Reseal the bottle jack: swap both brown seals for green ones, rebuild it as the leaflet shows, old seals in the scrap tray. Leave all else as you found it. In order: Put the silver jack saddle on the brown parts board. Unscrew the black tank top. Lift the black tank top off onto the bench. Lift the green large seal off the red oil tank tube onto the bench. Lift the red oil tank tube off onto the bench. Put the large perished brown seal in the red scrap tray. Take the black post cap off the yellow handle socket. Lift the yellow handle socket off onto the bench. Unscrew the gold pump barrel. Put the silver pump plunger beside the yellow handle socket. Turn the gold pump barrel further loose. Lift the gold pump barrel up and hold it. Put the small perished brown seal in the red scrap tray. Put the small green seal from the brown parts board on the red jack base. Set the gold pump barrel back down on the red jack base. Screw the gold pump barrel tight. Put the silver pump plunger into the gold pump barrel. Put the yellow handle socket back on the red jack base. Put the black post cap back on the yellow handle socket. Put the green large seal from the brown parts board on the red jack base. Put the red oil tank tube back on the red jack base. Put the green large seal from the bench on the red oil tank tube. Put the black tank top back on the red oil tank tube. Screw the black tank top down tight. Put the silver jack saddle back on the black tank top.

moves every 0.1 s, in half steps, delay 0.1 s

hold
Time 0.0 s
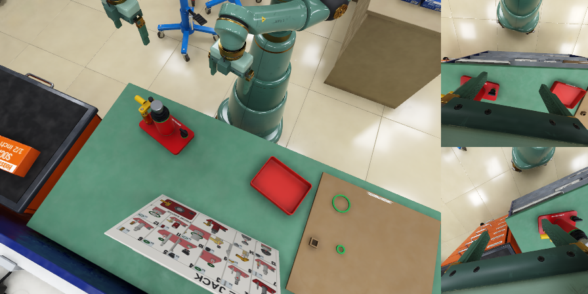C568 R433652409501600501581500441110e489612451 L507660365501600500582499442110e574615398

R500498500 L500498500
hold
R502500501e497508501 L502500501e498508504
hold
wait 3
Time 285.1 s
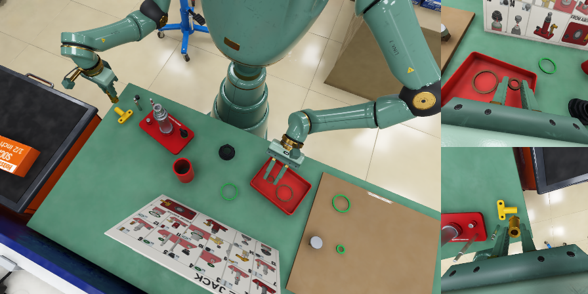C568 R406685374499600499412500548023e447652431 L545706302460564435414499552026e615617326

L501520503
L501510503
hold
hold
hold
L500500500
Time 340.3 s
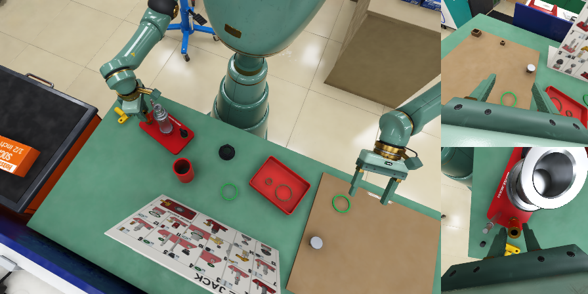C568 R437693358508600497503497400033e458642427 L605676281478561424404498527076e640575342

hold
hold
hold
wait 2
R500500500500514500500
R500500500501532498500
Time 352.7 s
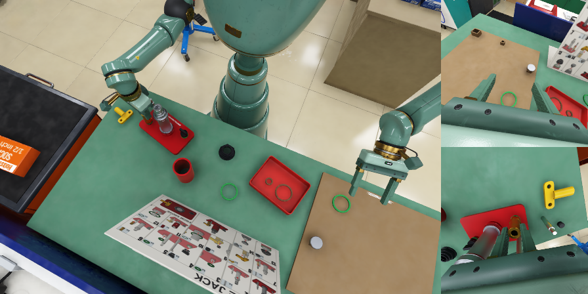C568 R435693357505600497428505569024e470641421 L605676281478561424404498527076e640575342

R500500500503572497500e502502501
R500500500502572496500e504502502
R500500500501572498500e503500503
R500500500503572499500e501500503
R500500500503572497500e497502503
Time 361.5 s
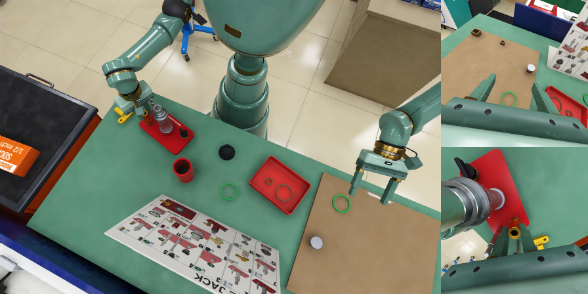C568 R437694357506600494420502440024e469643423 L605676281478561424404499527076e640575342

R500500500507570494500e494494493
R500500500507570494500e492496499
R500500500507570494500e497496497
R500500500505570493500e493498497
R500500500505570493500e497498497
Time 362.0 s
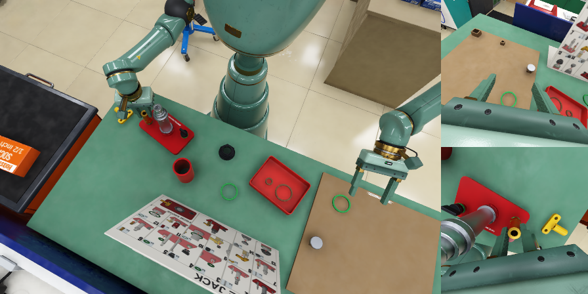C568 R436694357504600495400504500024e470642422 L605676281478561424404498527076e640575342

R499500502505570493500e494498498
R500500500503570493500e497498497
R500500500503570493500e496498500
R500500500502570494500e492500503
R500500500502570494500e495500502
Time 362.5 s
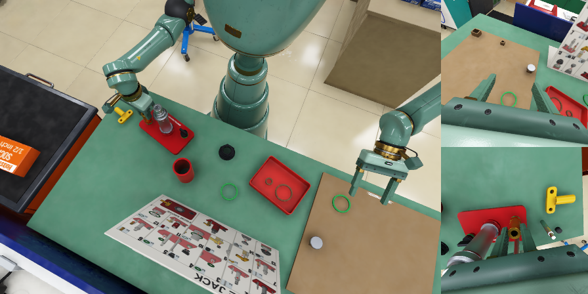C568 R435694357504600497420505559024e470642421 L605676281478561424404498527076e640575342

R500500500502570494500e497500501
R500500500502572494500e500500500
R500500500502570496500e500500500
R500502500503570497500e503500499
R500502500503570497500e500500500
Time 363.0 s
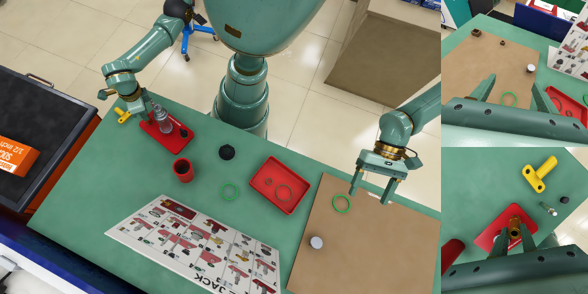C568 R435694358505600497471504596024e470642422 L605676281478561424404498527076e640575342

R500502500503570497500e502500501
R500500500503570499500e502500501
R500500500503570499500e501502503
R500500500503568497500e494502504
R500500500503556497500
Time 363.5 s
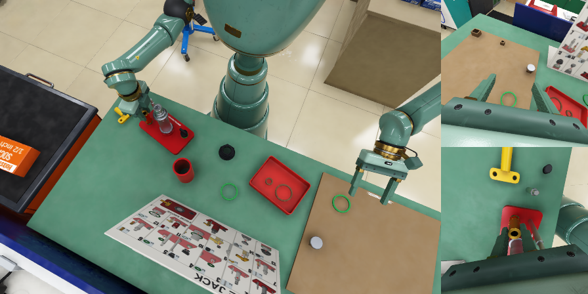C568 R435694358505600498534501594024e470642422 L605676281478561424404498527076e640575342

R500500500503540497500
R500500500503522499500
R500500500503508499500
hold
hold
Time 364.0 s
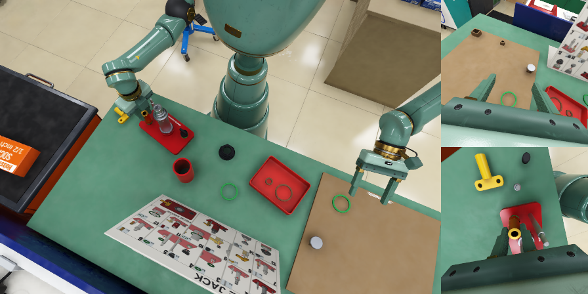C568 R435694359505600497562499579024e471642421 L605676281478561424404498527076e640575342

R500500500503510499500e494498500
R500500500503522499500e490500502
R500500500505536498500e491500501
R500500500505546498500
R500500500506552496500e494498498
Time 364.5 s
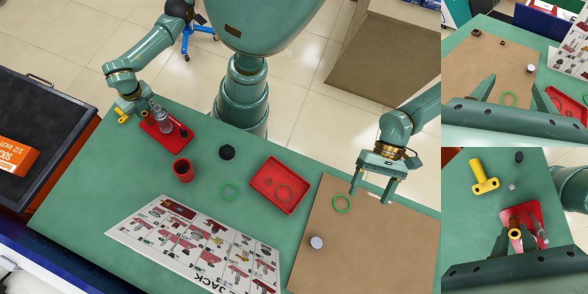C568 R435694359505600497573498569024e470642422 L605676281478561424404498527076e640575342

R500500500506554496500
R499500502506554496500e493496495
R500500500504552495500e490496498
R500498500505552493500
R500498500505552493500e494496493
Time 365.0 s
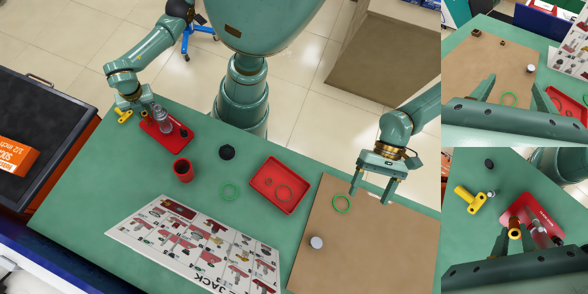C568 R436694359504600497596497528024e471642422 L605676281478561424404498527076e640575342

R500498500505552493500e491498496
R500500500505552493500e487498501
R500500500505554493500e489498500
R500500500502554494500
R500500500502552494500e494498500
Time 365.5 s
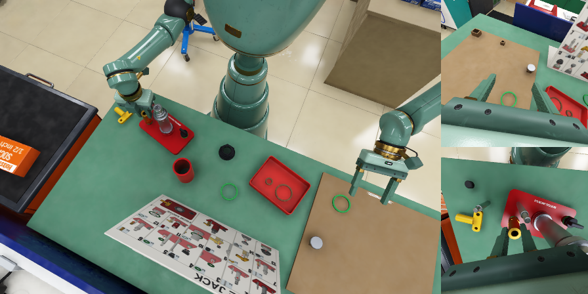C568 R436694359505600499598495480024e470642422 L605676281478561424404498527076e640575342

R500500500502552494500
R500500500502552494500e496498498
R500500500502552494500
R500500500500552494500e498500499
R500500500500552494500e495500502
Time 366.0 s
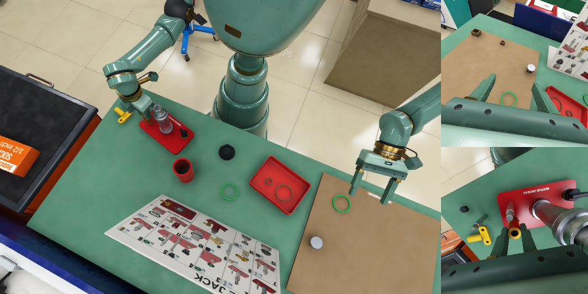C568 R437694359506600499578495437024e470642421 L605676281478561424404498527076e640575342

R500500500500542496500
R500500500500530496500e497502503
R500500500499516497500
hold
hold
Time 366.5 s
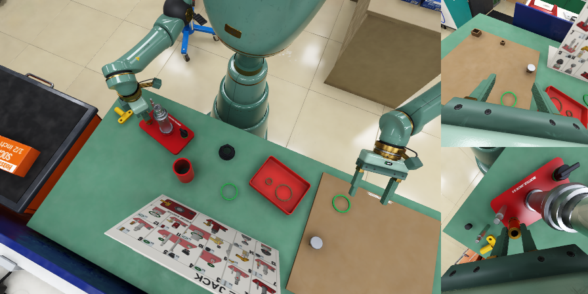C568 R437694358507600499553495415024e469642421 L605676281478561424404498527076e640575342

R500500500496500498515
R500500500496500498508
hold
hold
hold
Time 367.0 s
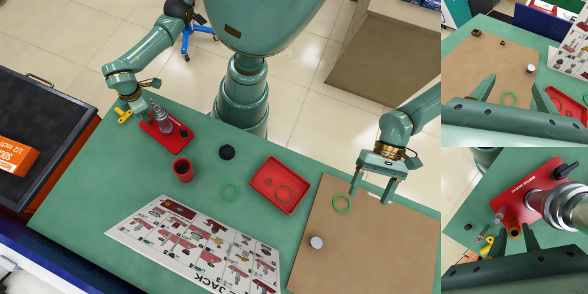C568 R437694358507600498553494415032e470642422 L605676281478561424404499527076e640575342

hold
R499498502500480500500
R499496502497456501500
R497496501495428502500e470502514
R499500502495408502500
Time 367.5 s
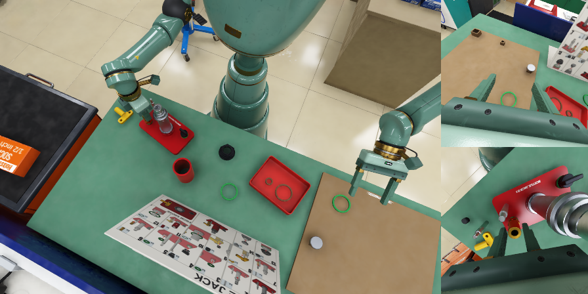C568 R437694359507600498569493428032e469642422 L605676281478561424404498527076e640575342

R499500502495400502500
R500500500493398501500e489500506
R500498500492396503500e497500503
R499500502492396503500e499500502
R499500502494398504500e499500502
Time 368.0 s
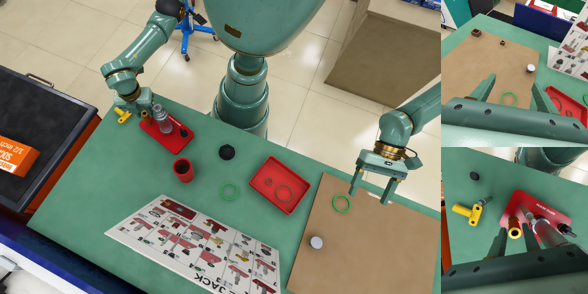C568 R436694359506600498599494512032e463642425 L605676281478561424404498527076e640575342

R499500502494398504500e503500497
R500498500494398504500e503500497
R502498501493398501500e498500499
R502500501493398501500e495500502
R500500500494400504500e497500501
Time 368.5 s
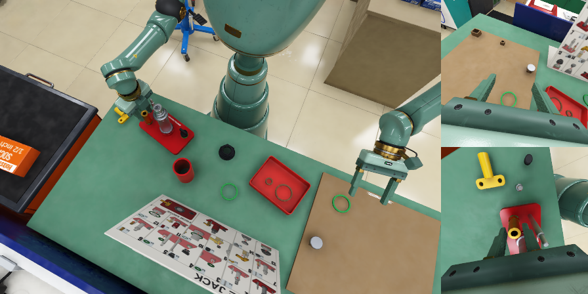C568 R435694359506600498550499587032e463642425 L605676281478561424404498527076e640575342

R498500499494418504500e501500498
R500498500495440502500e506500496
R499498502497468501500
R499498502500488500500
R499500502
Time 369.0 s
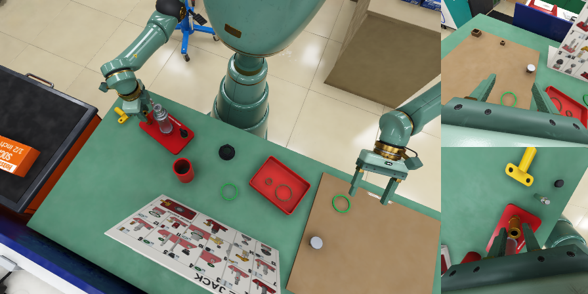C568 R435694358505600497497503600032e464642425 L605676281478561424404498527076e640575342

hold
R500500500500502500467
hold
R502500501500500500500
hold
hold
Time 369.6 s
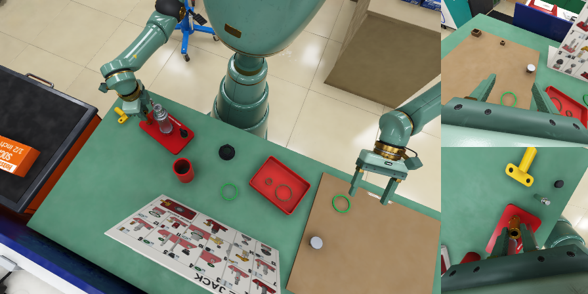C568 R435694358505600498497502600024e463642425 L605676281478561424404499527076e640575342

hold
R502500501500510500500
R502500501500520500500
R502500501501534498500
R502500501501544498500
R502500501503548499500
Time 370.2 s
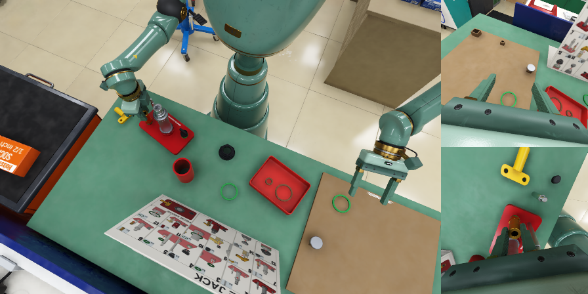C568 R435694358505600498510502599024e465642424 L605676281478561424404499527076e640575342

R502500501503548499500
R502500501503548497500
R502500501503550497500
R500500500503550497500e508498492
R500500500505550498500e496500500
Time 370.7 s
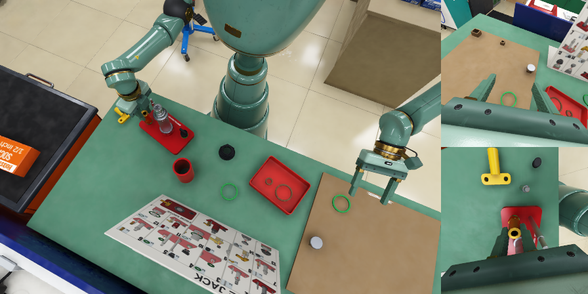C568 R435694359505600498550500587024e470642422 L605676281478561424404499527076e640575342

R500500500505550498500
R500500500505550498500e496498498
R500500500505548498500e492498499
R500500500505548498500
R500500500504548495500e493498497
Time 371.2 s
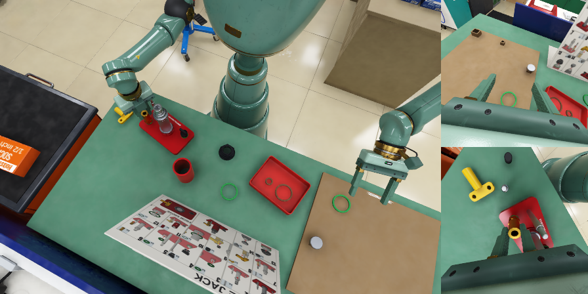C568 R436694359505600498583497556023e470642422 L605676281478561424404498527076e640575342

R500500500506550496500
R498500499506550496500e493496495
R498500499504550495500e490496498
R498500499504542495500
R498500499503530497500
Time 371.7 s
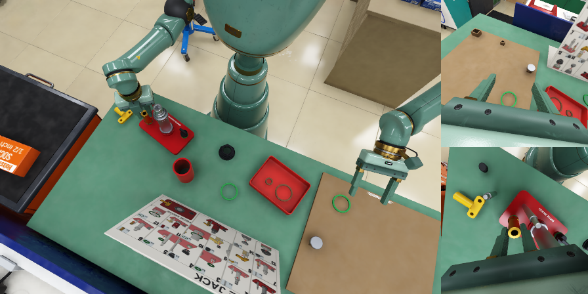C568 R436694359505600498598495518025e470642422 L605676281478561424404498527076e640575342

R500500500502516496500
hold
R499500502502502496500
hold
R499500502502502496500
R499500502502508496500
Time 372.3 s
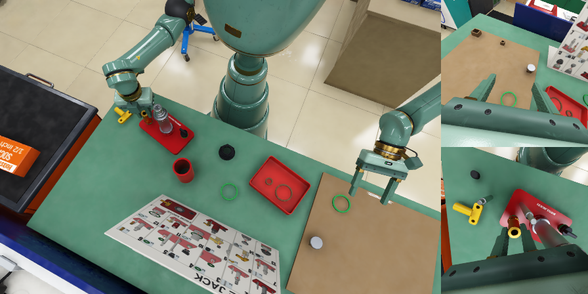C568 R436694359505600498600495504024e471642421 L605676281478561424404498527076e640575342

R499498502502516496500e494500498
R499498502503526497500e490500502
R499498502503534497500e488500502
R500498500502536494500
R500500500502536494500
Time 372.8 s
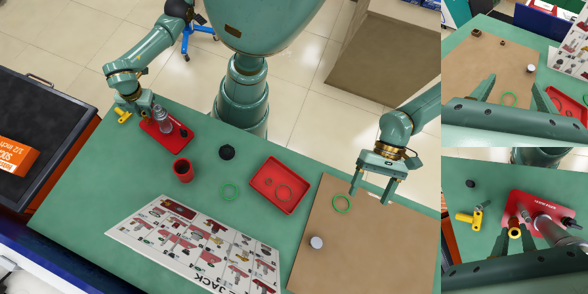C568 R436694359505600499599495484024e470642422 L605676281478561424404498527076e640575342

R500500500502536496500e496498498
R500500500502536496500e488500504
R500500500502532494500
R499500502502524494500
R502500501500514496500
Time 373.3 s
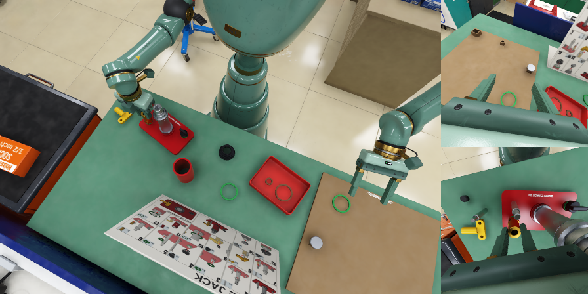C568 R437694359506600499590494457024e470642422 L605676281478561424404498527076e640575342

hold
R500500500499504497500
hold
hold
R499500502500506496500
R499498502500512496500
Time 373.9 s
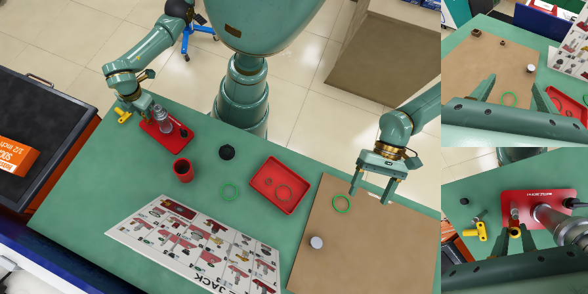C568 R437694359506600499588494454024e470641421 L605676281478561424404498527076e640575342

R500500500502518496500e492502503
R500500500501522498500e486502507
R502500501500524496500
R501498503500526496500
R501498503500526496500
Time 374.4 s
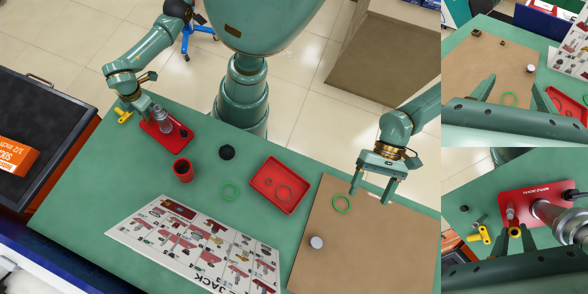C568 R437694359506600498580494440025e469642422 L605676281478561424404499527076e640575342

R500498500502524496500
R500498500500522496500e494500500
R500498500500522496500
R500498500499524497500
R500498500499524497500e497500501
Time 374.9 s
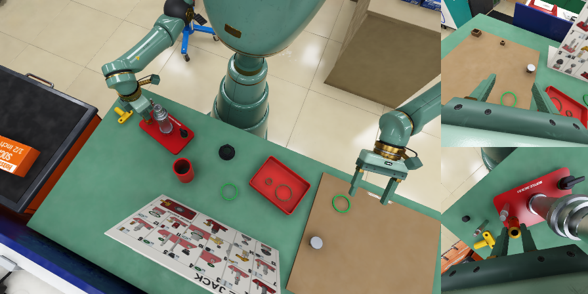C568 R437694358507600499566495425024e470642421 L605676281478561424404499527076e640575342

R500498500499518497500
R500498500499512497500
R500500500499506497500
hold
hold
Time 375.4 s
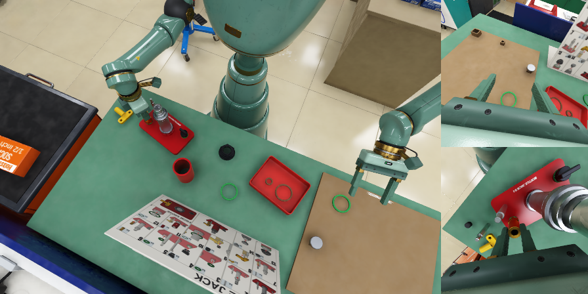C568 R437694358506600499556495417023e470641421 L605676281478561424404498527076e640575342

R500500500497500497515
R500500500497500497509
hold
hold
hold
hold
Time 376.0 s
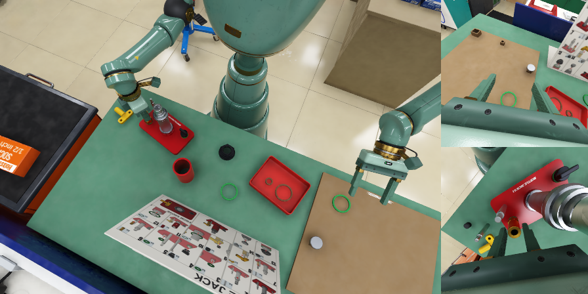C568 R437694358508600498556494417032e470641421 L605676281478561424404498527076e640575342

R499492502501500503500
R499484502502500505500
R498476504502500505500
R498470504504500506500
R497472501504500506500e488500504
R497480501502498505500
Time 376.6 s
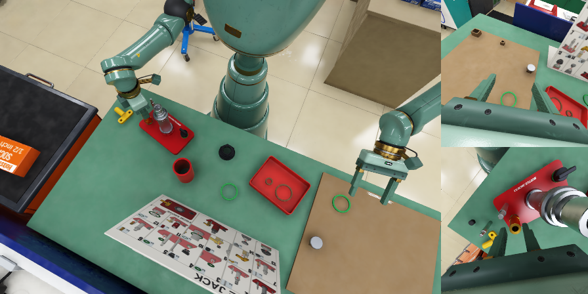C568 R437689359504600499556497417032e470642422 L605676281478561424404498527076e640575342

R497490503501492503500
R498496506500486500500
R494500508500476500500
R495504511500468500500
R493502512500464500500
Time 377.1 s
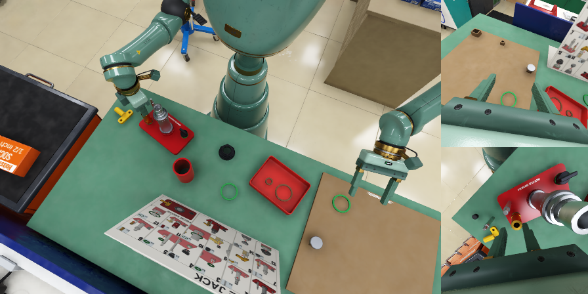C568 R436686360501600501564499423032e467642423 L605676281478561424404498527076e640575342

R494502510500462500500
R492500510500462500500e476502516
R492500510500464500500
R489500511500464500500
R493502512500464500500
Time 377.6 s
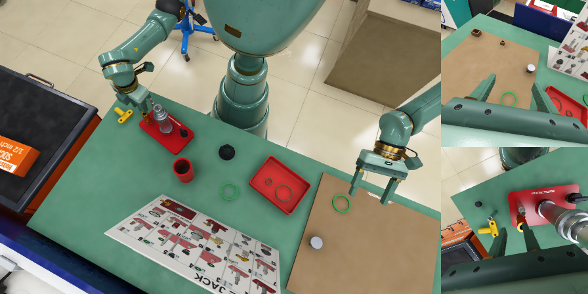C568 R434687363501600501586500449032e463643427 L605676281478561424404498527076e640575342

R493502512500464500500
R493502512500464500500e476500516
R491500511500464500500
R491500511500464500500
R494500510501464498500
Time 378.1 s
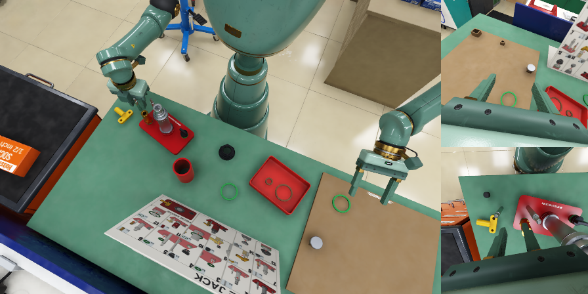C568 R431688366500600501598500480032e458643431 L605676281478561424404498527076e640575342

R494502510500464500500
R494502510500464500500e499504508
R493502512500464500500e507506505
R493502512500464500500
R493502512500464500500e496502509
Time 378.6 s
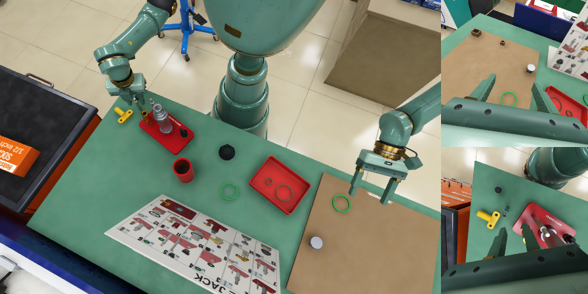C568 R429688369500600501599500513032e456644434 L605676281478561424404499527076e640575342

R491502511500464500500e500502506
R492502510500464500500
R494502510500464500500e497502507
R491502511500464500500
R491502511500464500500e501502507
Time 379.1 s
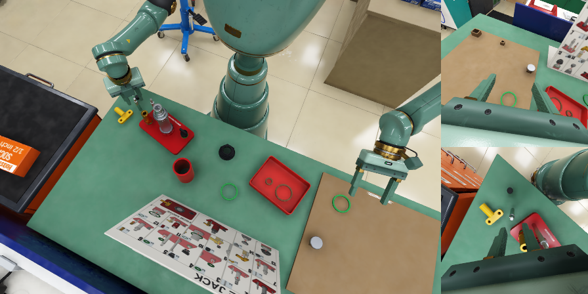C568 R427689371500600501590500545032e455645436 L605676281478561424404498527076e640575342

R493502512500464500500
R495502511500464500500e501504509
R493502512500466500500e501504507
R496502509500472500500
R497500507500480500500e503502503
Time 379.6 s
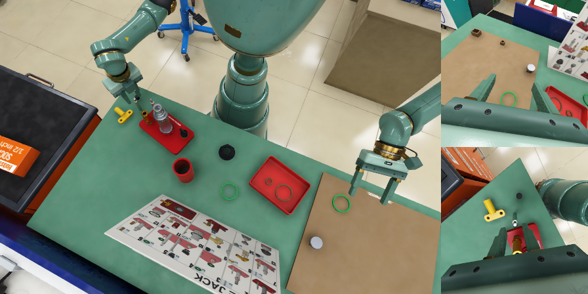C568 R424689374499600501570500571032e455645438 L605676281478561424404498527076e640575342

R498500506500488500500
hold
hold
hold
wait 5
R500506500
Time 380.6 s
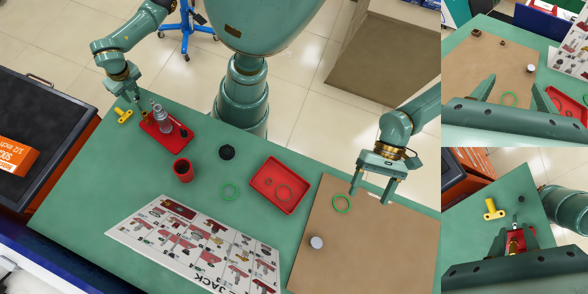C568 R424690375499600501563500578032e455646439 L605676281478561424404499527076e640575342

R502512501
R502522501
R500526500
R500528500
R500526500
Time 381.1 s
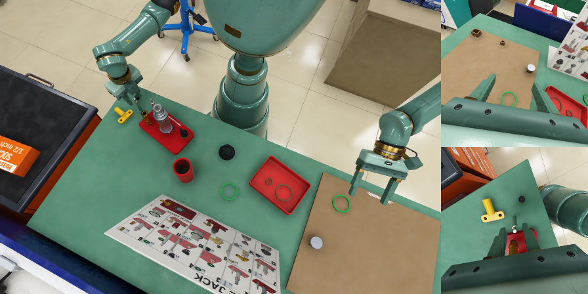C568 R424694375499600501563500578032e457646438 L605676281478561424404498527076e640575342

R500522500
R502514501
R502506501
R500502500
hold
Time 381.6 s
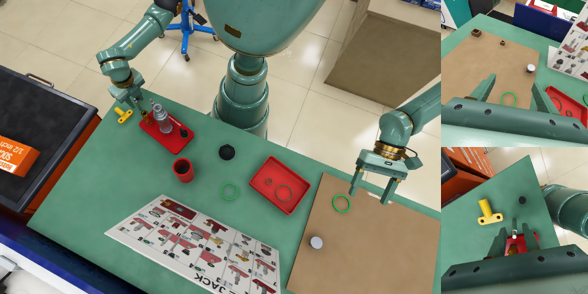C568 R424699375499600501563500578032e460647437 L605676281478561424404498527076e640575342

hold
R500498500500500500493
hold
R499500502500500500493
hold
R499500502500500500493
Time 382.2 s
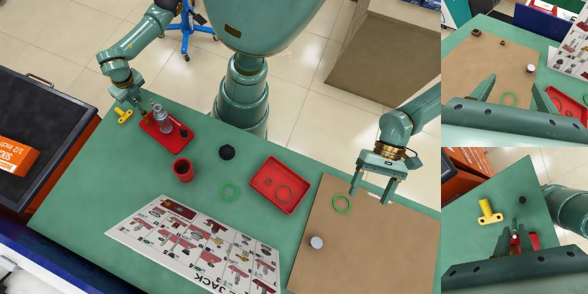C568 R424699375499600501563500578018e460647437 L605676281478561424404498527076e640575342

R500498500
R500498500500500500496
hold
R500500500500500500496
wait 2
R500490500
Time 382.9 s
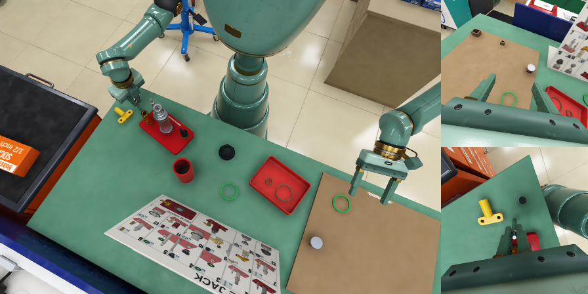C568 R424699375499600501563499578011e460647437 L605676281478561424404498527076e640575342

R502480501
R500466500
R500458500
R500454500
R500454500e471492507
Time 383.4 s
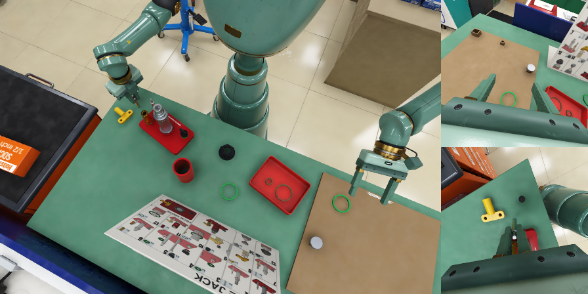C568 R424692375499600501563500578011e458646438 L605676281478561424404498527076e640575342

R502456494
R505458489
R510460487
R510460487
R510460487
